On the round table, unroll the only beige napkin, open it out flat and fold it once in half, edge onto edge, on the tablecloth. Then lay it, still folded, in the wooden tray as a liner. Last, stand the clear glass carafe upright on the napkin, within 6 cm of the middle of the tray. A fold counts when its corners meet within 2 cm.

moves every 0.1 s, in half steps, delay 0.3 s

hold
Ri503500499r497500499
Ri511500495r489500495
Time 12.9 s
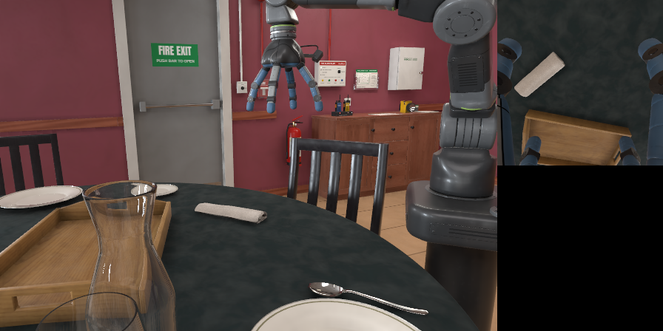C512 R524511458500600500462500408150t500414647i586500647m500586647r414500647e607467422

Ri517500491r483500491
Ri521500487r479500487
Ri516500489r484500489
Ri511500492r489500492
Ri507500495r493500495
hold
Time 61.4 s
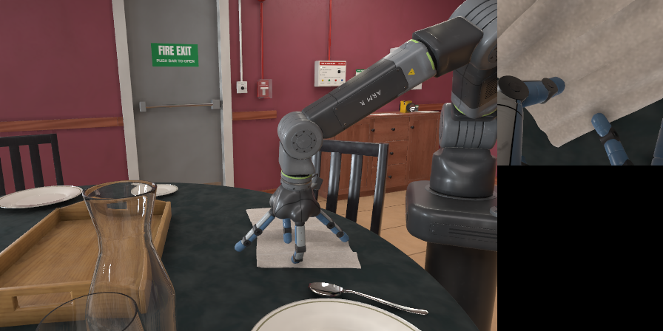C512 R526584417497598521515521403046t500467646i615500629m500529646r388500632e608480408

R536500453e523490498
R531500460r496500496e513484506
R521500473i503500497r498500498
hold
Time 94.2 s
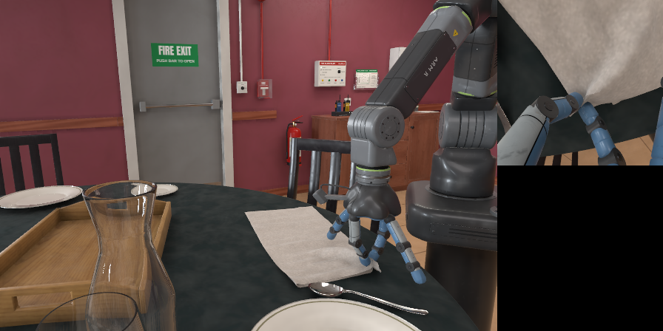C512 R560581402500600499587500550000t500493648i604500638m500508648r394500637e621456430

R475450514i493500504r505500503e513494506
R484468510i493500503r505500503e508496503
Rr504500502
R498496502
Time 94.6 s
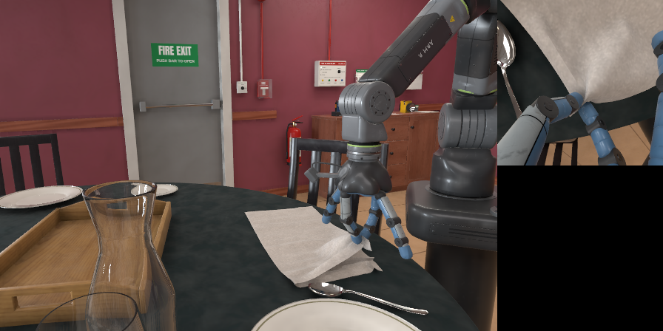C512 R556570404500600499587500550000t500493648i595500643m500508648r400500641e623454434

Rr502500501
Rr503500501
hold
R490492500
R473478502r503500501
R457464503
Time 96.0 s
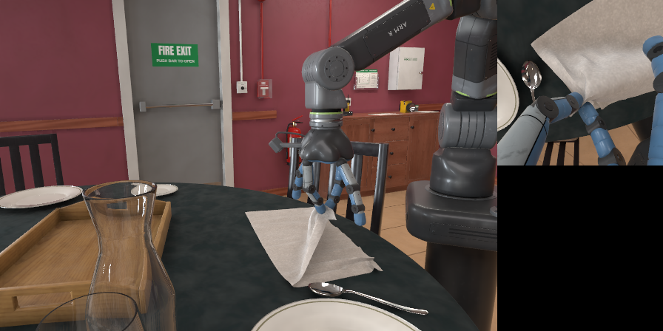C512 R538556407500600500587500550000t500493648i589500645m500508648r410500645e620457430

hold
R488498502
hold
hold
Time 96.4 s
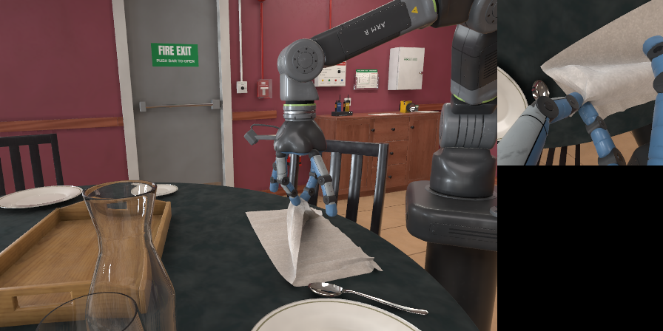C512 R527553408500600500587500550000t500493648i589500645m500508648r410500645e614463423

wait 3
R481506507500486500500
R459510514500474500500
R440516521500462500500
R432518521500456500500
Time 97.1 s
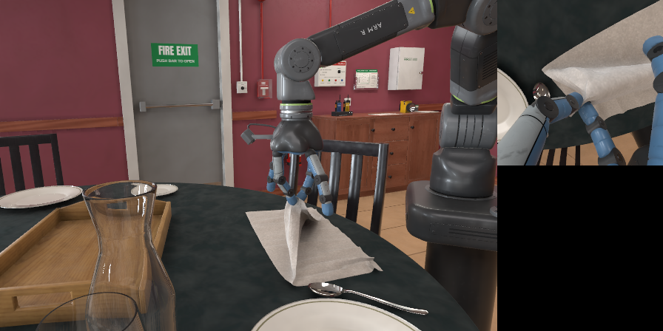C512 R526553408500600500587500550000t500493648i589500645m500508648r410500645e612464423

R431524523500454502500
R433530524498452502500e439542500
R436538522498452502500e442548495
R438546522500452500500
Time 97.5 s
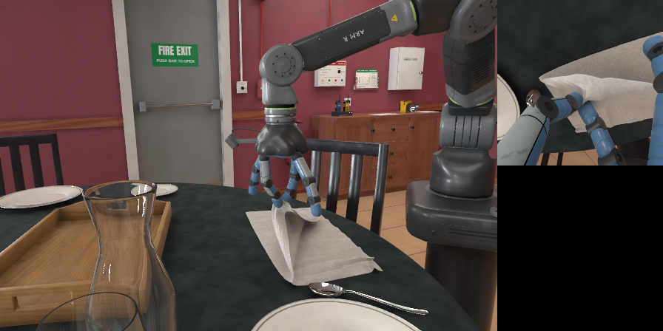C512 R518555411501600500575500566000t500493648i589500645m500508648r410500645e605468423

R442554521500452502500
R448560520500454502500
R457560517500464502500
R467560515500474500500
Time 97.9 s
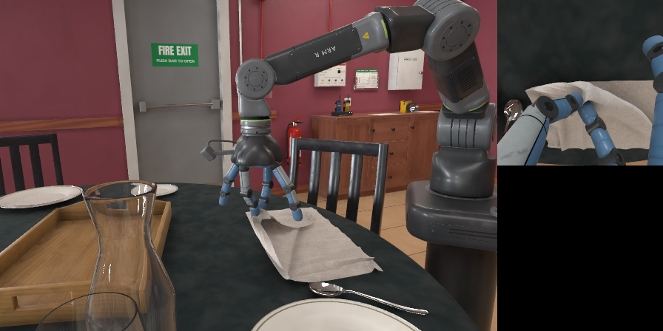C512 R506561415501600500554500584000t500493648i589500645m500508648r410500645e594475423

R476558510500484500500
R481556507500488500500
R485552508500492502500
R487546504500492502500
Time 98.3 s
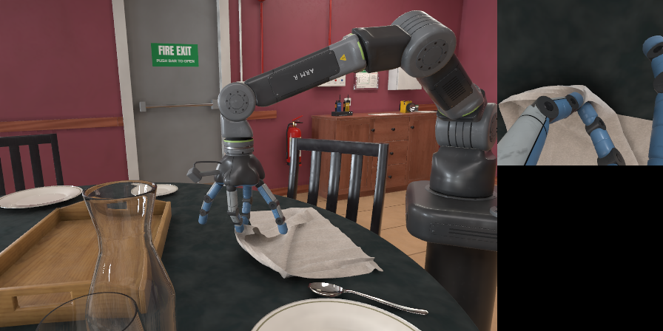C512 R498572418500600500533500594000t500493648i589500645m499508648r410500645e586483424

R491530505
hold
hold
hold
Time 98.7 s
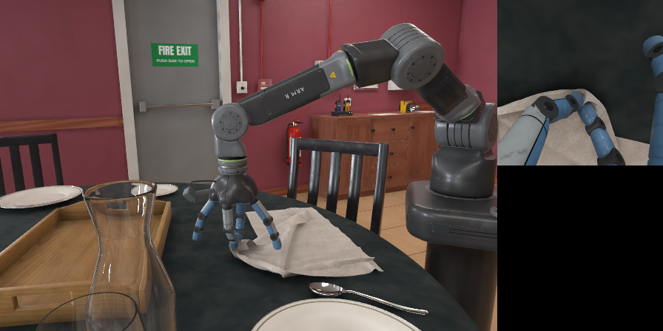C512 R495581419500600500527500596000t500493648i589500645m499508648r410500645e582488425

Rt500529479i501500500
Rt500518487i507500497m501474480r494500497
R498500500t500492497i514500493m501501494r486500492
Rt500477500i517500490m501521499r481500489
Rt500480499i513500491m501525500r485500490
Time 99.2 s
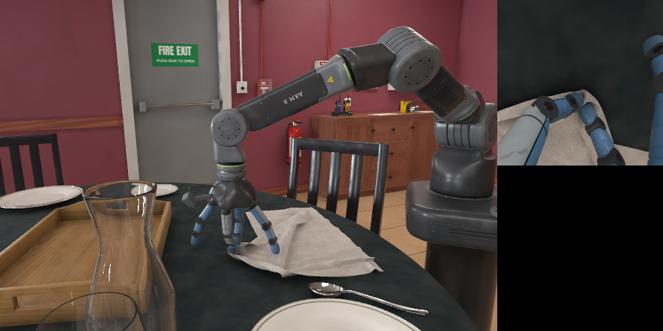C512 R495583420500600500526500597000t500493648i590500645m499508648r410500645e581489425

Rt500482500i513500490r489500492
Rm500510501r492500494
Rt500496501m500503501
hold
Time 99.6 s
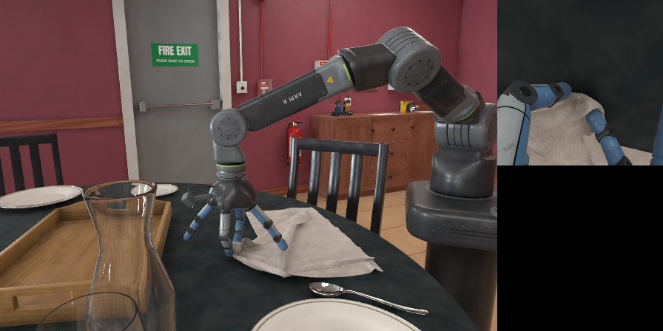C512 R495583420500600500526500597036t500474646i607500635m500526646r392500634e581489425

R498500500
R494500501t500501500
R488500502
R482500501
R475498502
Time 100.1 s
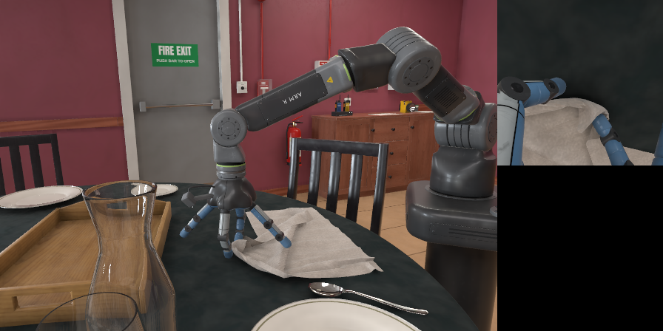C512 R494583419500600500526500597048t500468647i614500629m500531647r385500629e581489425

R473492502
R477476504
R485460506500502500500
R499450518500516500500
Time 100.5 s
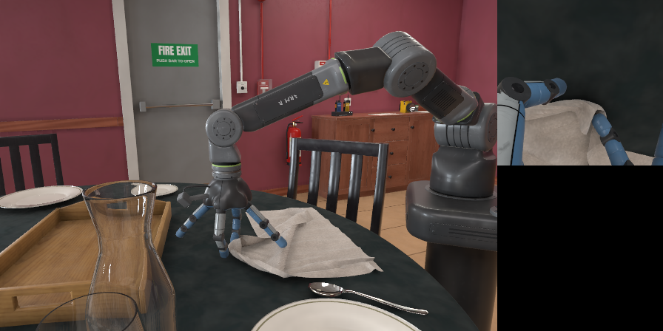C512 R492583420500600500525500597047t500469647i614500629m500531647r385500629e579492426

R514446529500532500500
R528448541500544498500
R533448546500550500500
R533454544500546500500
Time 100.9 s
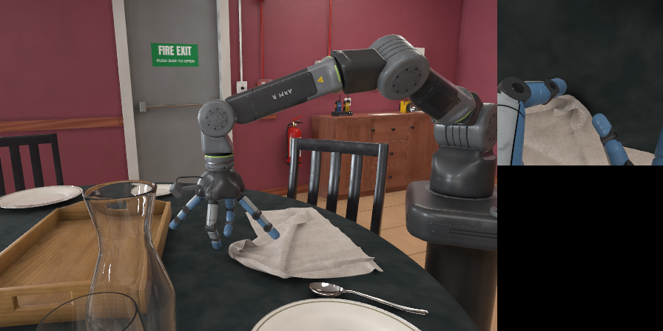C512 R489577421500600500528500596047t500469647i614500629m500531647r385500629e577492428

R529462535500538500500
R519476523500524498500
R508490511
hold
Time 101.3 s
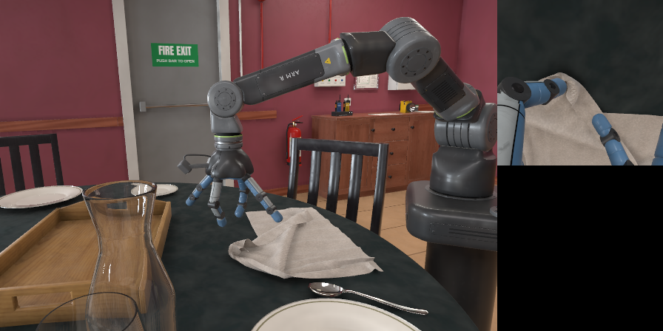C512 R494568428500600500553501585047t500469647i614500629m500531647r385500629e583483428

hold
R500500500
hold
R502502498500514500500
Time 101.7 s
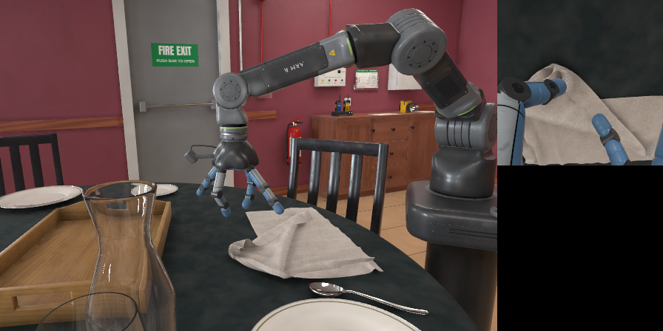C512 R496565431500600500562500579047t500469647i614500629m500531647r385500629e585481428

R507508497500542500500
R513514494500572500500
R517518493500596500500
R520518491500608500500
R520520491500614500500
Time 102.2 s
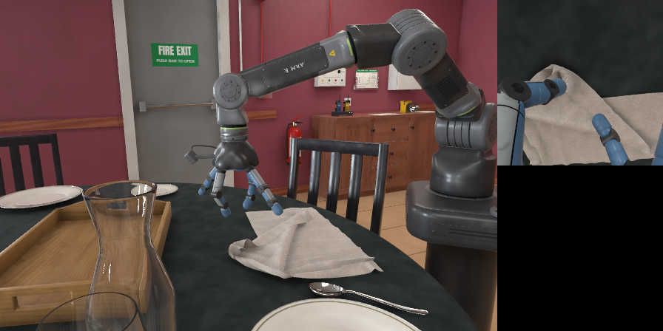C512 R496566431500600500568500573047t500469647i614500629m500531647r385500629e585481428

R520520491500616498500
R522522491500616498500
R522520491500616498500
R522520489500616500500
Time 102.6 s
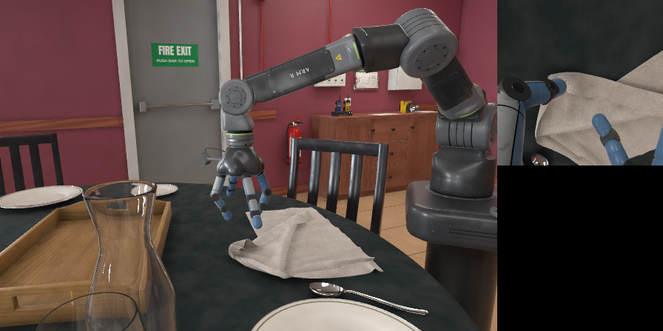C512 R500569430500600499598500521047t500469647i614500629m500531647r385500629e588482423

R520520491500606500500
R515516492500588500500
R511510496500562498500
R507506497500534498500
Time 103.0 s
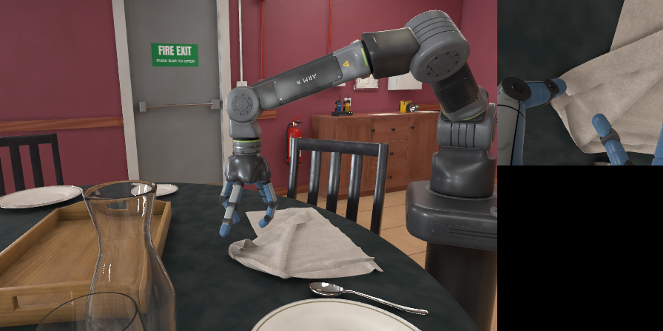C512 R503572428500600499589500454047t500469647i614500629m500531647r385500629e590485417

hold
R500500500
hold
hold
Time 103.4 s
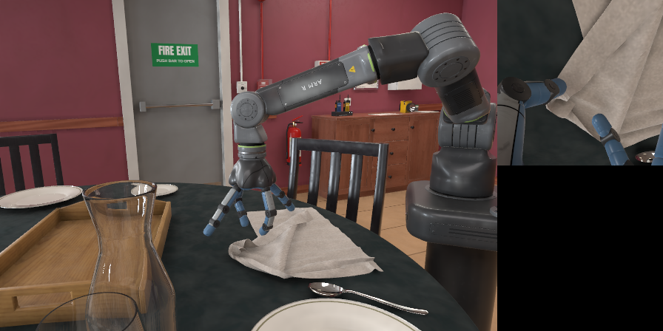C512 R506575427500600499561499421047t500469647i614500629m500531647r385500629e592487414

R493500493500524500500t500506500m500494500
R484500485500550500500t500512500m500489500
R476502476500572500500t500505498i499500500m500494498
R472502473500584498500t500513494i496500504m500482492r503500502
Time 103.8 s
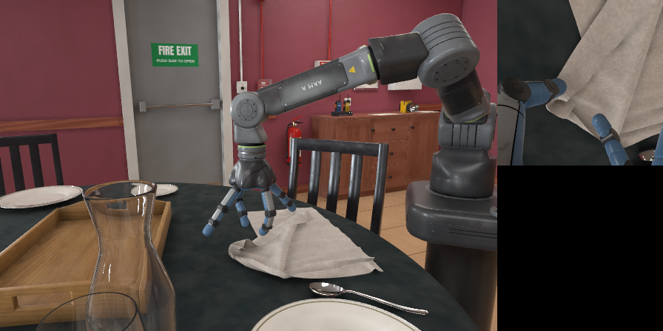C512 R506575427500600499560499420046t500469647i614500629m500531647r385500629e592487414

R470502471500590498500t500503500i501500500m500496500r501500500
R470502473500592500500t500505499i500500501m500493498r501500501
R474508474500584500500t500511495i498500502m500484492r504500503
R477512478500572500500t500498501i501500499m500502501r499500499
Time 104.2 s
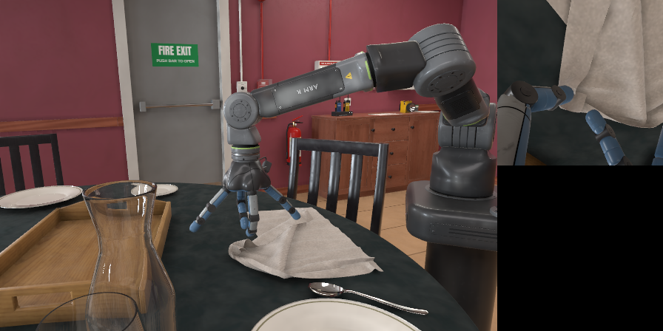C512 R502575423500600500522499402019t500482644i613500630m500517643r387500631e590491412

R486522486500548500500t500504499i499500500m500494498r502500502
R493530493t500492505i502500498m500511507r496500497
R498534498i503500497
R500532500i503500498
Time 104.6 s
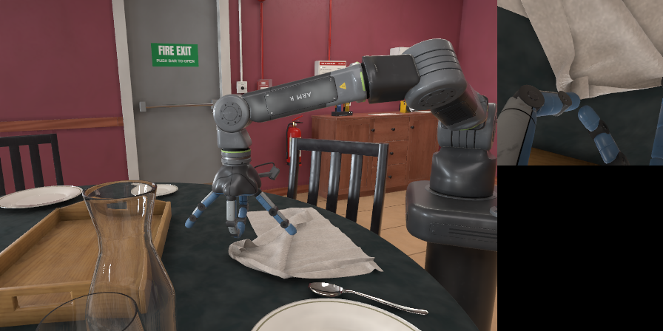C512 R497576419500600500474500404009t500486643i613500631m500511642r388500631e587498412

R500522500i504500496m500504501
Ri503500497
Ri502500498
hold
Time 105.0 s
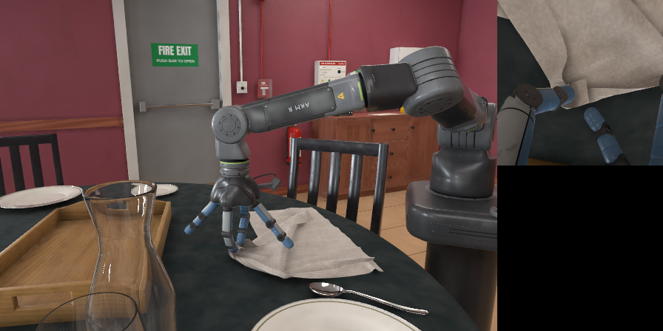C512 R497581418500600500468500405022t500481647i612500631m500518647r385500629e586501411

hold
R506480503500502500500t500495500m500505500
R515462510500508500500t500489500m500511500
R540464527500526500500t500484499m500516500
R564484543500542500500t500485499m500516500e549468471
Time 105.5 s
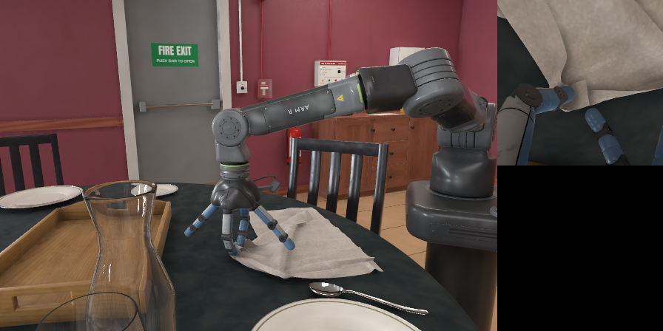C512 R497582418500600500468500405024t500480647i615500629m500520646r385500629e586501411

R583502554500554498500t500490500
R582512556500556498500
R560524540500540498500
R533534523
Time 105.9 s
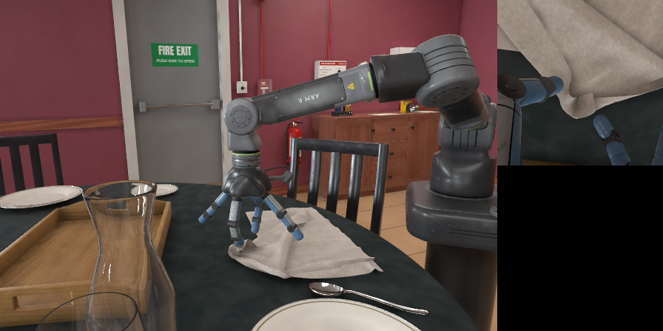C512 R504578423500600499452499412057t500463646i615500629m500536646r385500629e591496409

R510538514
R494534513
R481520517
R473510520500500500500
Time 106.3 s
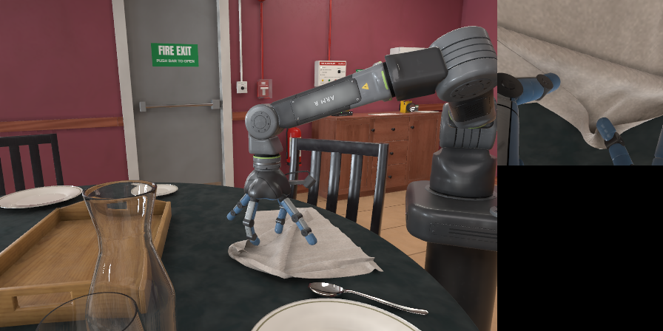C512 R514582430500600499435500424063t500460647i615500629m500540646r385500629e598494405

R468504525
R465502527
R465500529
R463500529
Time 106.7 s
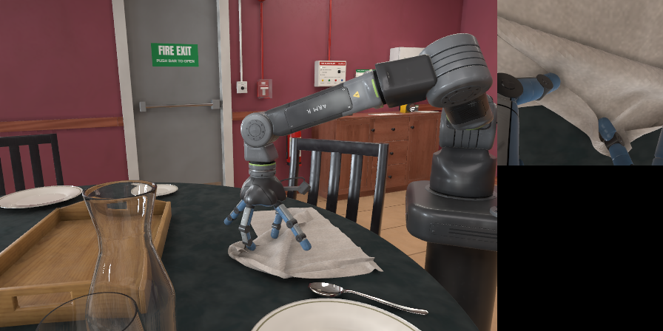C512 R510585433500600500435500424064t500460647i615500629m500540646r385500629e594496406

R465500529
R465500529
R465500527
R465500527
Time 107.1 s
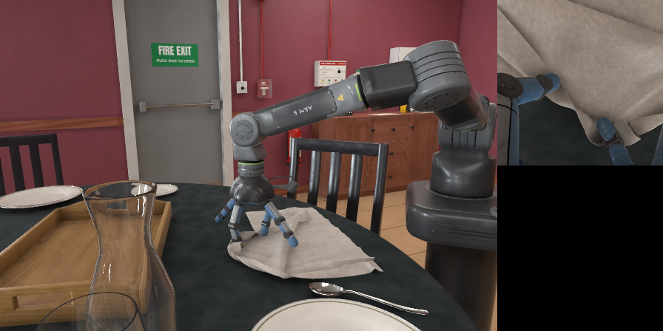C512 R504585438501600500435500424064t500460647i615500629m500540646r385500629e588498410

R465500527
R465502527
R468502525
R470502524
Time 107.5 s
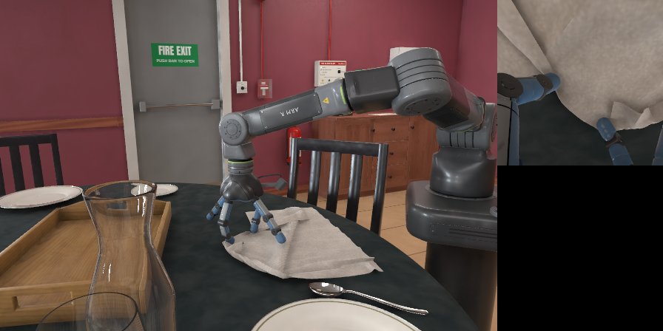C512 R498585442501600500435500424064t500460647i615500629m500540646r385500629e583501415

hold
R491500509
hold
hold
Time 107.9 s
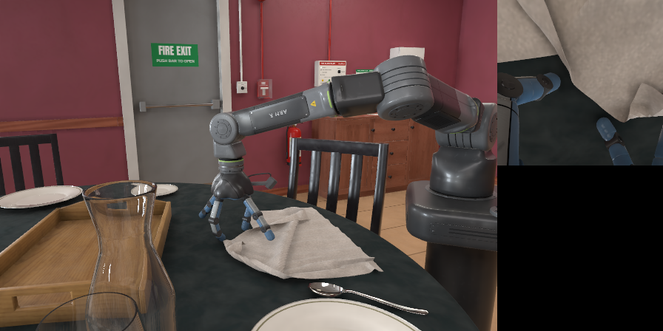C512 R493586447501600500434500424064t500460647i615500629m500540646r385500629e578503419

hold
R500476498
R503458494500496500500
R513454480500476500500
R524470463500450500500
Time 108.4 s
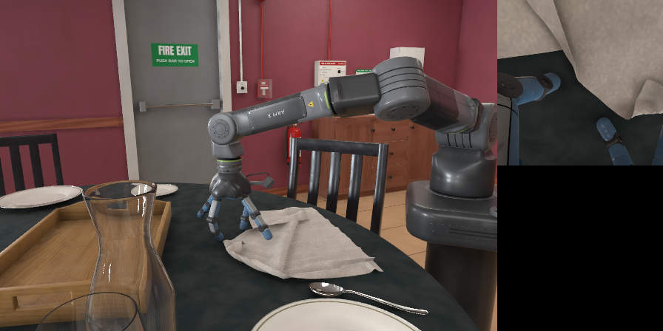C512 R492586447500600499434500424064t500460647i615500629m500540646r385500629e577504421

R535484447500430500500
R540494440500418500500
R545498436500414500500
R545500436500412502500
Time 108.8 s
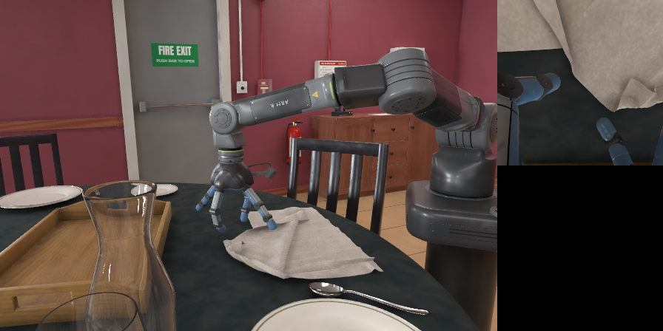C512 R494579444500600499444500417064t500460647i615500629m500540646r385500629e580500419

R545500434500414500500e547474469
R543502436500416500500
R535508447500428500500
R527520460500444500500
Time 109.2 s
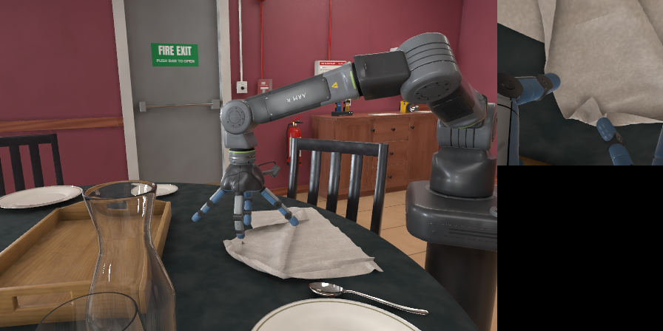C512 R501578434500600499491499400064t500460647i615500629m500540646r385500629e587494414

R516530474500468500500
R506536489500486500500
R491530492500492500500
R475520490500492500500
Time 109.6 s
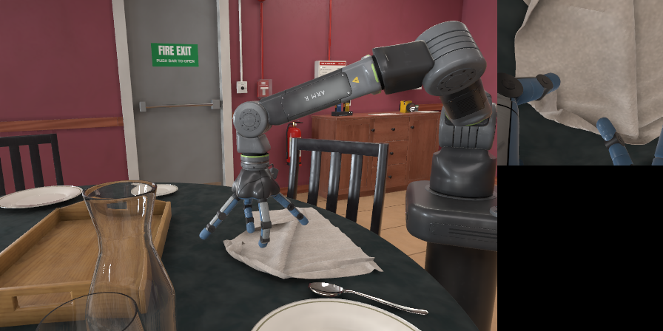C512 R507580424500600499535499406064t500460647i615500629m500540646r385500629e594491410

R464510486500490500500
R460504485500490500500
R458500485500488500500
R458500485500488500500
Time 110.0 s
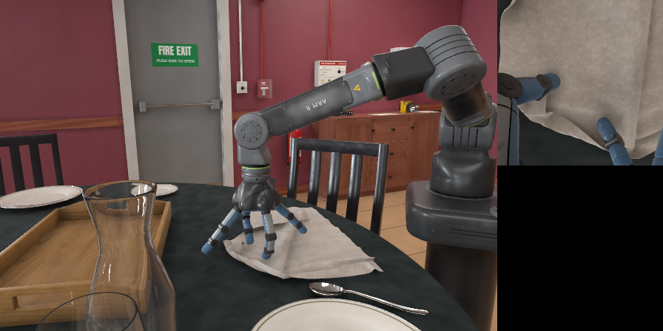C512 R507585422500600500543499410064t500460647i615500629m500540646r385500629e592493410

R456500485500488502500
R458502483500486502500
R458500485500480500500
R458500485500474500500
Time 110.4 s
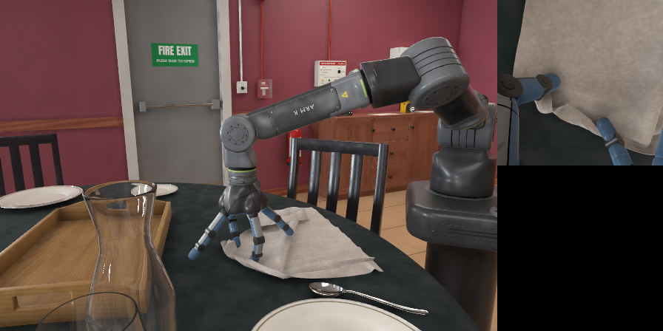C512 R500585420501600500549500413064t500460647i615500629m500540646r385500629e587498412

R460500485498470500500
R460500483498470502500
R462500486498472502500
R464500486500474500500
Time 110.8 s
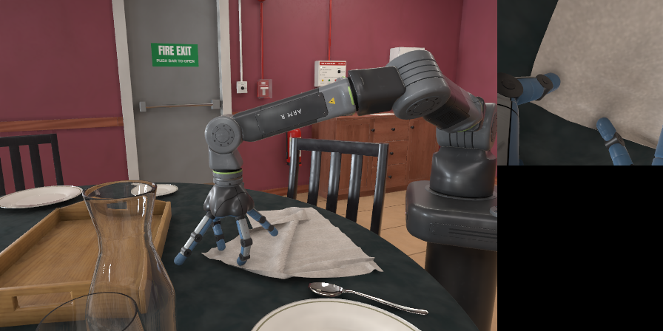C512 R492585417501600500558500419064t500460647i615500629m500540646r385500629e581502416

R475502492500482500500
R486500496500490500500
R496500499
hold
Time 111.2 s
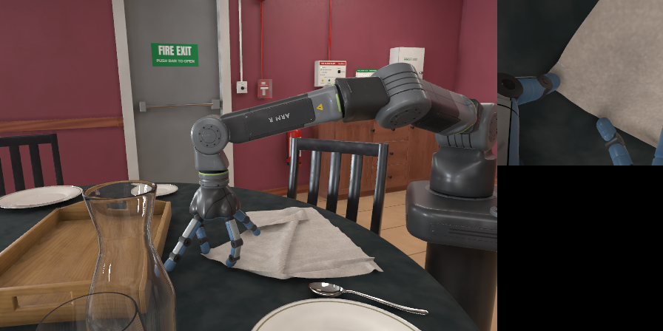C512 R486585414500600500571499430064t500460647i615500629m500540646r385500629e575507421

hold
hold
R508476503t500504500m500497500
R518452511t500509500m500491500
R541446535500508500500t500511500m500488500
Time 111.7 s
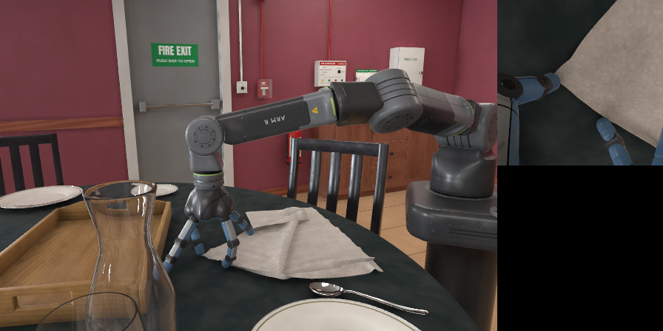C512 R484586414500600500574499433064t500460647i615500629m500540646r385500629e574509423

R563462563500516500500t500506498i499500501m500492498r501500501
R579478588500522500500t500501500i500499500m500499500r501500500
R587486599500524500500t500501500i500499500m500499500
R589490603500524498500t500511497i497500503m500485495r501500501
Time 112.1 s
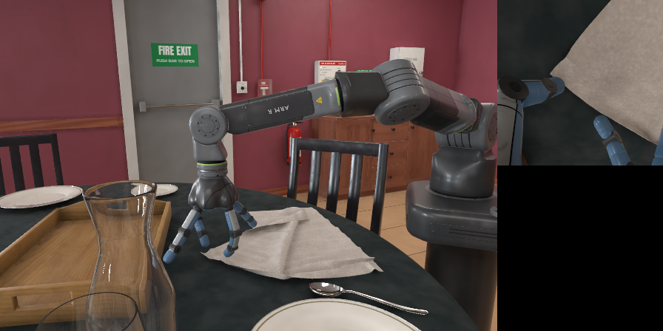C512 R487580416500600500574500433049t500468647i615500629m500533647r385500629e577503421

R590490606500524498500t500501500i500501500m500500501r497500498
R590492606502524498500t500502500m500497500
R590490606502524498500t500496502i501500499m500505503
R589492603502524498500i503500497
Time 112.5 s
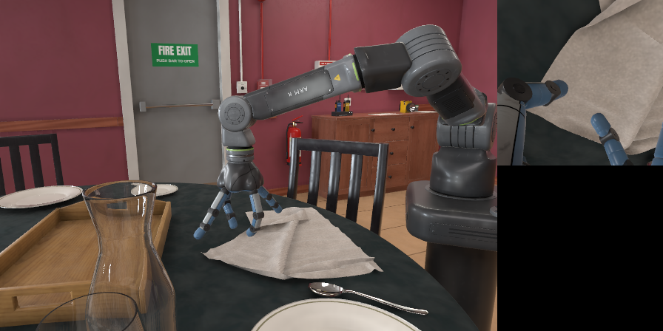C512 R501576432500600499564499423038t500473646i614499629m500527645r389500632e588489416

R588490605500526498500i503500497e531460511
R589492603500526498500m500501500
R588490605500526500500
R587490601500524498500i503500497
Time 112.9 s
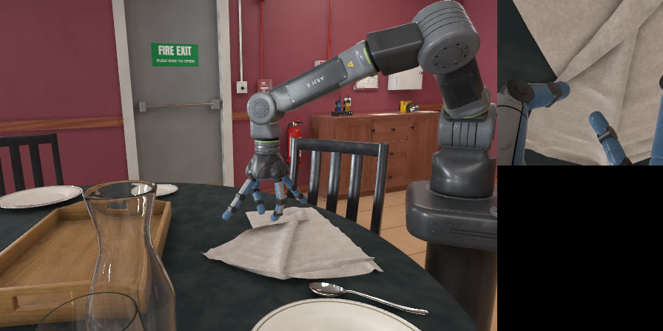C512 R516575450500600499552500415037t500473646i613500631m500526646r387500631e595479418

R583492598502522498500
R568498580502518498500
R550504557502514500500
R527504531
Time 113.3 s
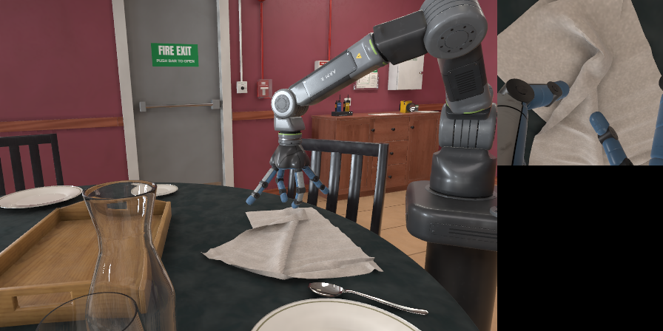C512 R531573468500600499538499408039t500473647i612500631m500527647r387500631e599473421

R512504514
hold
hold
hold
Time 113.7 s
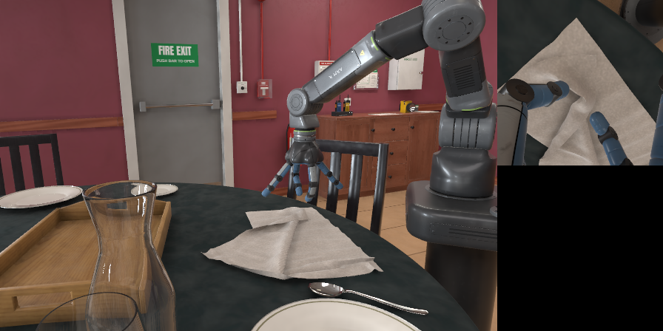C512 R541573480500600500530500405039t500473647i612500631m500527647r387500631e601469424

R496502499500476500500t500502500i502500498m500498500
R494506501500448500500t500504499m500494498r499500499
R492508501500422500500t500502500m500498500r498500498
R491508503500410500500t500505498i502500498m500493497r499500499
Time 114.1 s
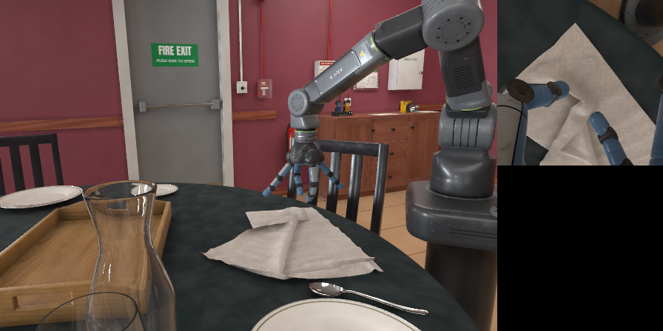C512 R541573480500600500530500405039t500473647i612500631m500527647r387500631e601469424

R492510501500402500500t500499501i504500496m500501501r497500497
R491510503500400500500t500499501i504500496m500502501
R492510501500400500500i503500497
R491510503500400502500t500499500
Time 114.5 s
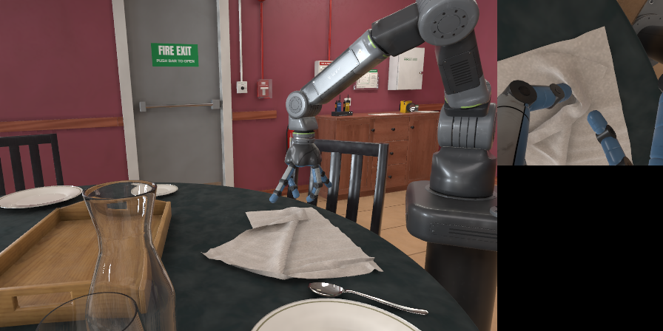C512 R540575480500600500569500427029t500477646i611500632m500522645r388500632e600467428

R492510501500400502500r496500497
R491510503500402502500i503500498
R492514501500408500500r498500498
R492518501500420500500i504500496
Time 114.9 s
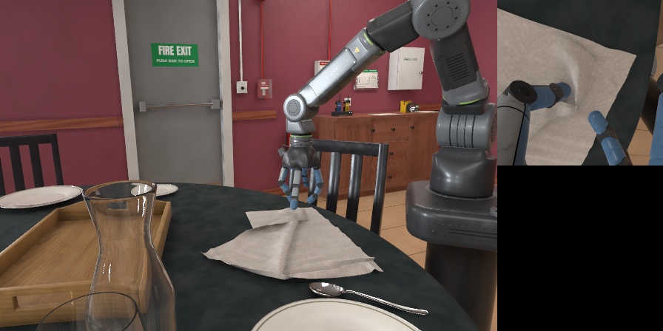C512 R539577481500600500598500479034t500475647i611500632m500525646r388500631e600463435

R494526501500448500500i502500498
R496530501500474500500
R500532500
R500530500
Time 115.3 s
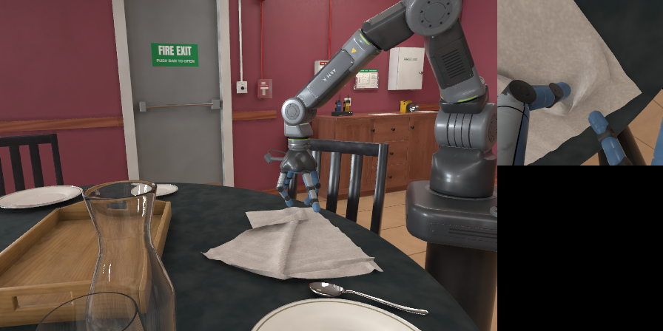C512 R537579481500600500595500532034t500475647i614500630m500525646r385500629e598461441

R500520500
hold
hold
hold
